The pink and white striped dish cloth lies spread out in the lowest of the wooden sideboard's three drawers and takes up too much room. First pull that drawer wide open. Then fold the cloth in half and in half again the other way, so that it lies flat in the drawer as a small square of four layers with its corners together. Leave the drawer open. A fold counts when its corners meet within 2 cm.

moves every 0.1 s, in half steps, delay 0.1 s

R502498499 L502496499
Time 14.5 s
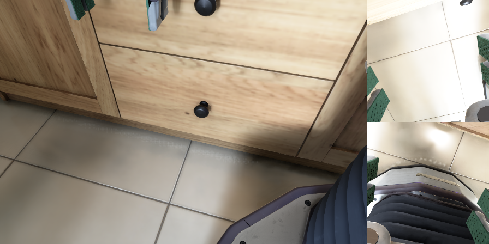C549 R570555311500600500596500471112e649490251 L471548346500600500596500472112e437477251

R500502500 L502502499
R500516500e498518501 L500516500e501520502
R500532497e500536500 L499532498e501536502
R503544497e500544500 L500542497e500544500
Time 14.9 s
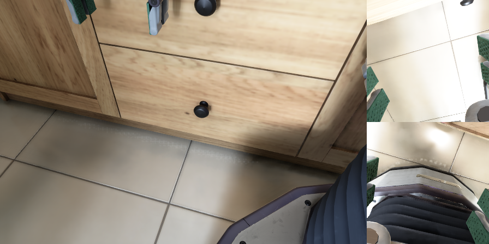C549 R570558311500600500596500471112e649491251 L471551346500600500596500472112e437479251

R500538500e498542501 L502536499e500540503
R500528500e500538503 L502528499e498538501
R500512500e501522502 L500512500e498522501
hold
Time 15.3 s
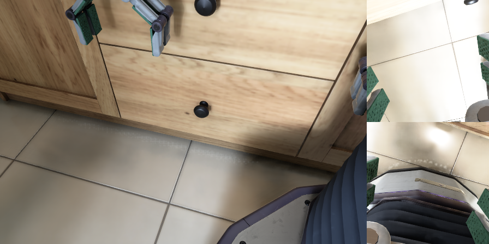C549 R570566311500600500596500471112e649501251 L471559346500600500596500472112e437488251

hold
hold
hold
L512508495504500499460
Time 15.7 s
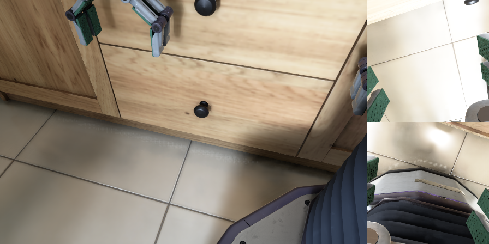C549 R570566311500600500596500471112e649501251 L471559346500600500596500472112e437488251

L522522492509500498460
L532538488513500497461
L544550486516500497500
L554562485519500494500
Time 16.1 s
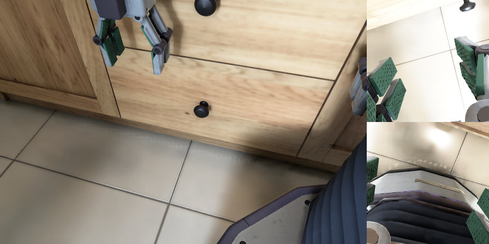C549 R570566311500600500596500471112e649501251 L477566344502600507596500472069e439490248

L557566483522500494500
L560568480523500493500
L561568482523500493500
L557564483522500494500
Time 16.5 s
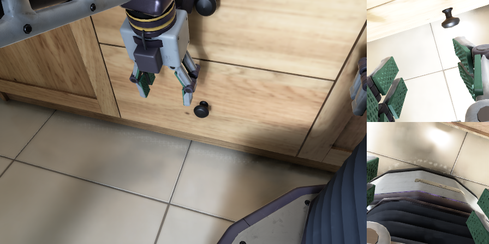C549 R570566311500600500596500471112e649501251 L489581341507597522596500472070e446495240

L551558485520500496500
L539544487516500497500
L528530489513500497500
L515516495
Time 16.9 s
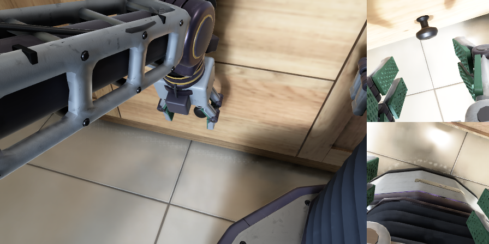C549 R570566311500600500596500471112e649501251 L499593338510593534596500471070e454499234

L506504498
hold
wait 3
L500496500
L500494500
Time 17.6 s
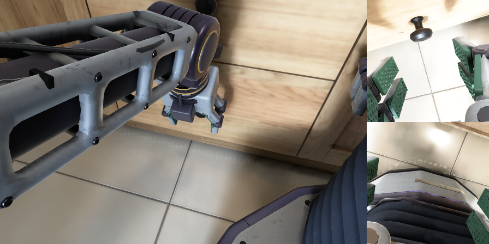C549 R570566311500600500596500471112e649501251 L501594338510593536596500472070e456500233

hold
L499496498
hold
hold
L504506507500500500490
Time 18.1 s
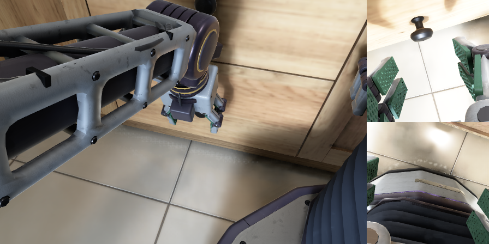C549 R570566311500600500596500471112e649501251 L500594338510593536596500472070e456500233

L506518519
L508530528
L509534529
L508532525
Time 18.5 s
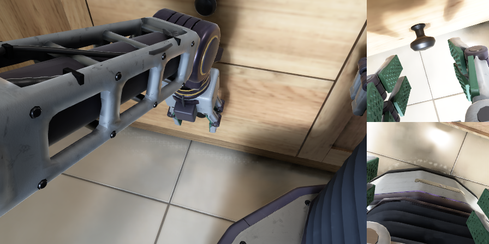C549 R570566311500600500596500471112e649501251 L502599342511593536596500472060e458502237

L506528519
L505524515
L504520510500500500460
L501512504500500500460
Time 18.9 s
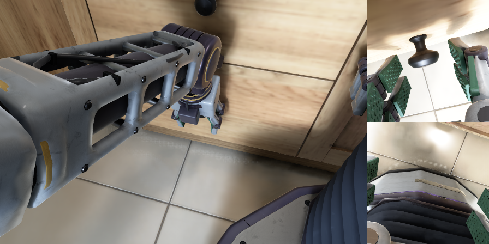C549 R570566311500600500596500471112e649501251 L503606347510593536596500471059e462505243

L501502502500498500460
L500496500500498500460
L500496500
hold
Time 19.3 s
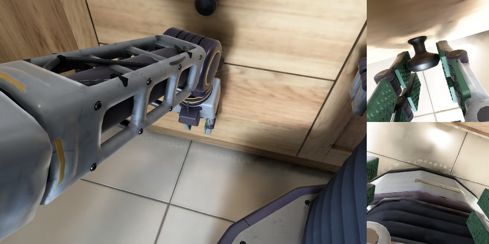C549 R570566311500600500596500471112e649501251 L503607347510593536596500472032e463506244

hold
L497496487
L493496474
L488496455500500500500
L483496441
L478496429
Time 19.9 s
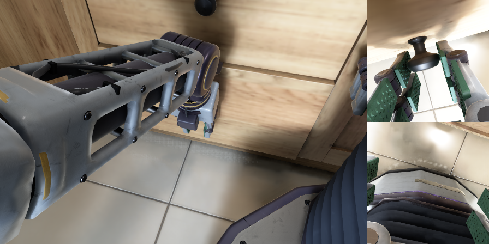C549 R570566311500600500596500471112e649501251 L502607343511593536596500472032e462505241

L477496422
L475494416
L475494416
L475494419
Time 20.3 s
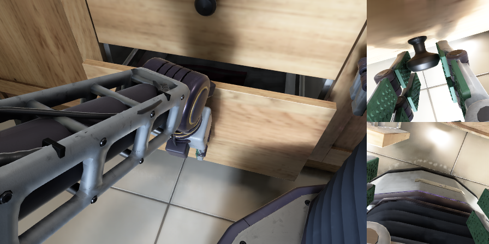C549 R570566311500600500596500471112e649501251 L497607328511593536596500472032e457500228

L476494423
L478494432
L482494442
L486494456
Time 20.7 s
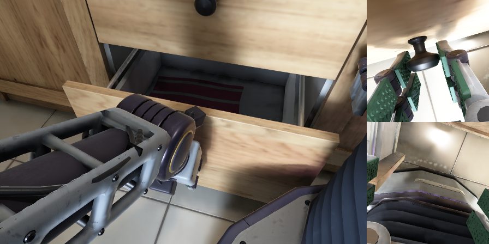C549 R570566311500600500596500471112e649501251 L493608313511593536596500472032e454493217

L488494468
L493494480
L495494488
hold
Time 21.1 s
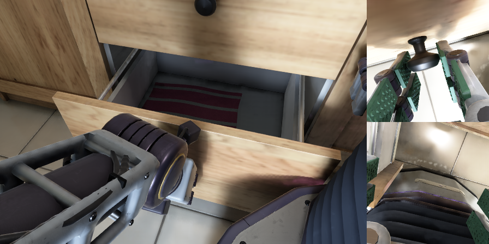C549 R570566311500600500596500471112e649501251 L491608307511593536596500472032e453491214

hold
L500496500500500500500
hold
hold
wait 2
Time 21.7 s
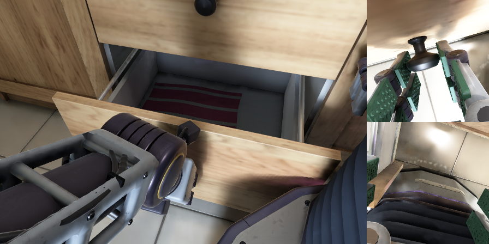C549 R570566311500600500596500471112e649501251 L491608307511593536596499472032e453491214

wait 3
L500496500500500500517
hold
hold
L502498499
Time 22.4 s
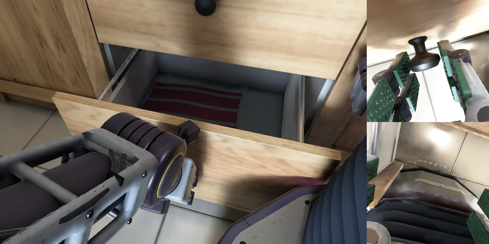C549 R570566311500600500596500471112e649501251 L491607307511593536596499472043e453491214

L500494497
L495478488501500502500
L493456480500500503500
L494432478495504504500
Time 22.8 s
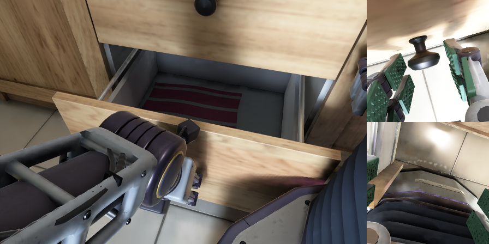C549 R570566311500600500596500471112e649501251 L491606306511593536596500472050e452489213

L498412486490512506500
L505400493484518509500
L510396499478522511500
L511396504476526512500
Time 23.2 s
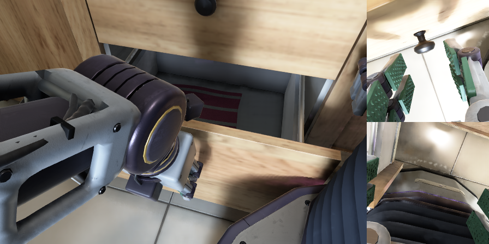C549 R570566311500600500596500471112e649501251 L490588302509595528593502464050e444480210

L513402509476528512474
L519420518479530510500
L523438530484532509500
L528456539488534508500
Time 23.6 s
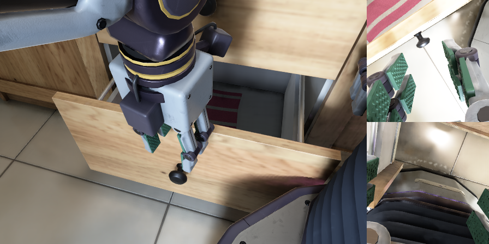C549 R570566311500600500596500471112e649501251 L493569304504599512584502446040e433476223

L531470548491536505500
L533484553493536504500
L534490555494536502500
L534492555496538501500
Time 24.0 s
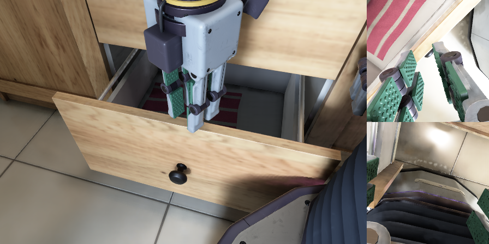C549 R570566311500600500596500471112e649501251 L499562314501600504567502426024e431481241

L532498552498536501500
L532514543500536500500
L531532536501536502500
L528546526503536500500
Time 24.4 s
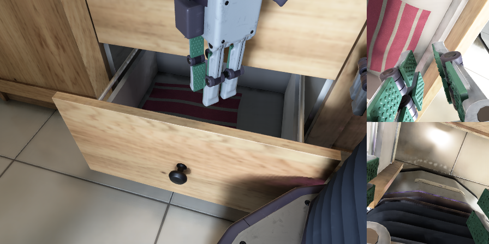C549 R570566311500600500596500471112e649501251 L506563325500600501544501410024e435486256

L525554520506536500500
L523558514506536500500
L522560510504536502500e529522515
L519560510503536500500
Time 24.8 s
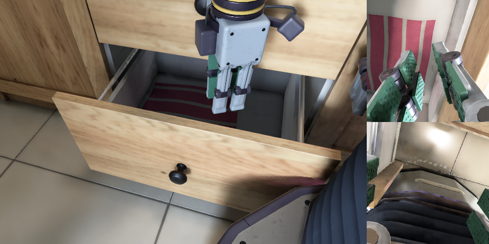C549 R570566311500600500596500471112e649501251 L512576330499600503517503402024e440491263

L518566508503534500500
L517582507500528500500
L517594501497520500500
L512596495494516500500
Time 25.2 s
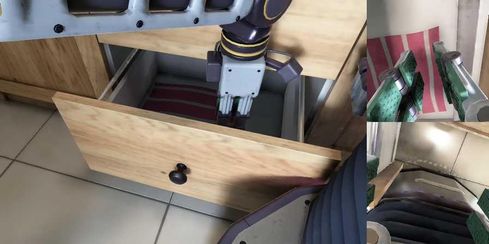C549 R570566311500600500596500471112e649501251 L516592332499600504493504400024e448496267

L507588486494514500500
L501566480497512500500
L499542480499508498500
L500518487
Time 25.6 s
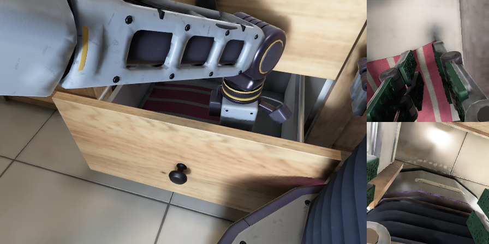C549 R570566311500600500596500471112e649501251 L517611330499600499481499402024e457501269

L500504494
hold
hold
L496506501501502502500
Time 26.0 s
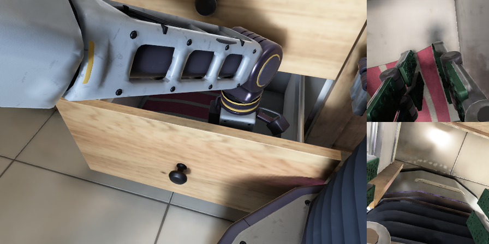C549 R570566311500600500596500471112e649501251 L517614329500600499480499402024e458501269

L491518502
L491522502503500500500
L493518501504500499500
L497510500504500499500
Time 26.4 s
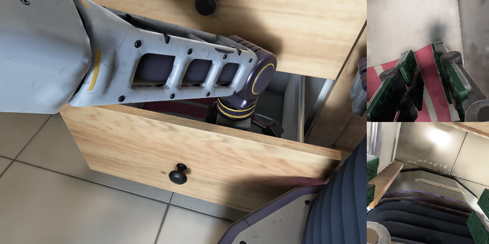C549 R570566311500600500596500471112e649501251 L516618329500600501479500402024e459502269

hold
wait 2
L499498498
L499502498
L500506500
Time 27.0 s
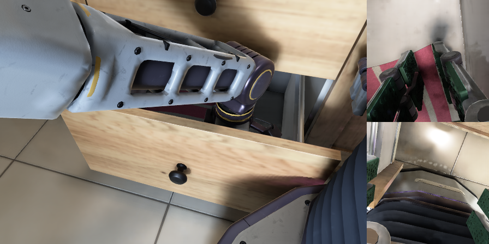C549 R570566311500600500596500471112e649501251 L516619329500600502479502402024e459502269

L500508500
L500508500
L502508499
L499498498
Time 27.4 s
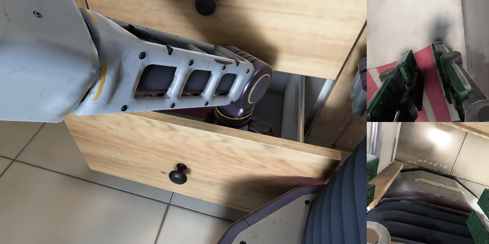C549 R570566311500600500596500471112e649501251 L516621330500600502479502402024e461503269

hold
hold
hold
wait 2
L502502499
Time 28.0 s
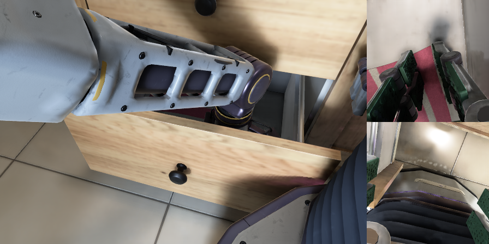C549 R570566311500600500596500471112e649501251 L515621329500600502479502402024e461503269

L502506499500500500476
hold
hold
hold
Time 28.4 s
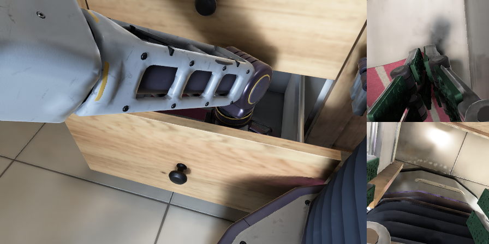C549 R570566311500600500596500471112e649501251 L516622330500600502479502402002e461503269

hold
hold
L501486502503502500500
L502468509508506501500
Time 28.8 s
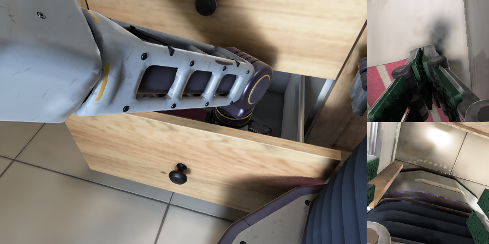C549 R570566311500600500596500471112e649501251 L516621330500600502479502402002e461503269

L504446520517506498500
L506434529526506496500
L506444540530504495500
L509460550534500494500
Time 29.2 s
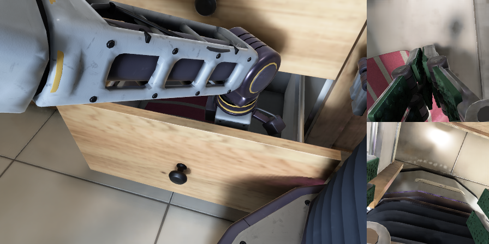C549 R570566311500600500596500471112e649501251 L517610335503599517475517405002e454500267

L512470553536498493500
L511472549536496493500
L508474543535496491500
L510476539533496492500
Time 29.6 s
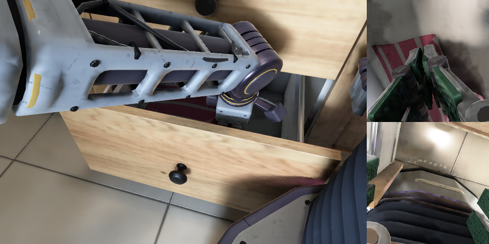C549 R570566311500600500596500471112e649501251 L519604346507591541478541412002e452499263

L506482532526496493500
L503486521519498497500
L502492511
L503496503504500499500
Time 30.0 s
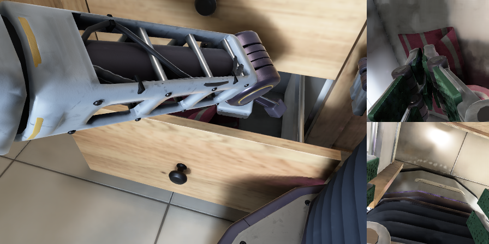C549 R570566311500600500596500471112e649501251 L520601351510583555482556419002e454501259

L500496500
hold
hold
hold
L502504509504502499500
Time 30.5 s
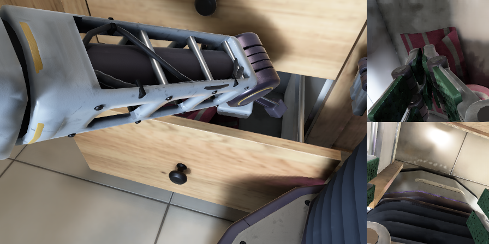C549 R570566311500600500596500471112e649501251 L520601352510582556482557420002e454501258

L506514522510504499500
L510524536513506497500
L512530548512506495500
L512534550510506494500
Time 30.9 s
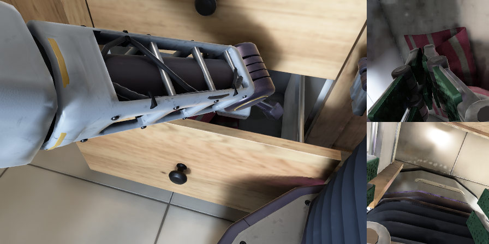C549 R570566311500600500596500471112e649501251 L522605356513579560480562424002e458503259

L513536552510506494500
L513534552509504492500
L512530550508502491500
L507520536505500488500
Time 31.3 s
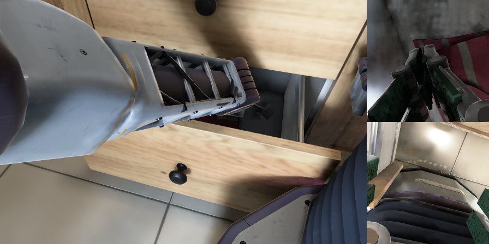C549 R570566311500600500596500471112e649501251 L524613368519573565481568429002e469507266

L504510520502498490514
L502504509500498494500
hold
hold
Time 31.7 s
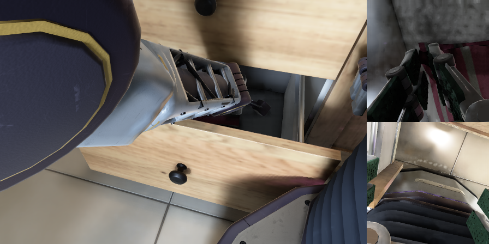C549 R570566311500600500596500471112e649501251 L526617374524571567486570430016e476509269

L503496500
L505496509507496505500
L507494518512494511500
L506496516512494514500
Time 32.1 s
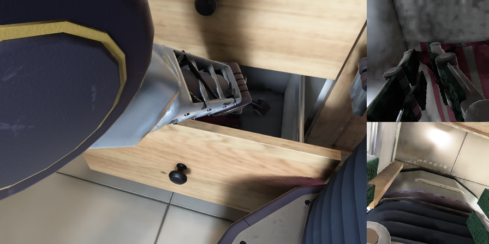C549 R570566311500600500596500471112e649501251 L526616375523569568486572432016e479509268

L503496519512494514500
L501494502506494510500
L496488477497496508500
L490482464492498507500
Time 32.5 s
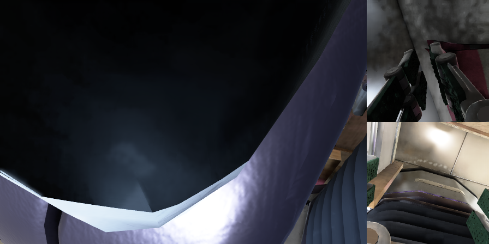C549 R570566311500600500596500471112e649501251 L527616378514566574482575436016e492512264

L482480455488500505500
L477478449484500503500
L470476444480500501519
L457480450479494494500
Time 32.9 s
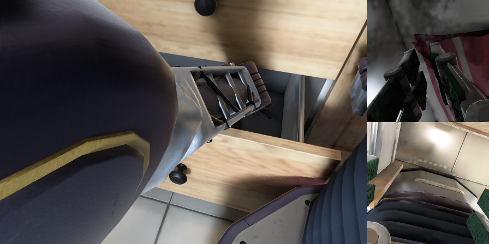C549 R570566311500600500596500471112e649501251 L523613369510573568480568430016e477510259

L442484460478488487500
L444488472479484481500
L455488481483478478500
L461490486485474476500
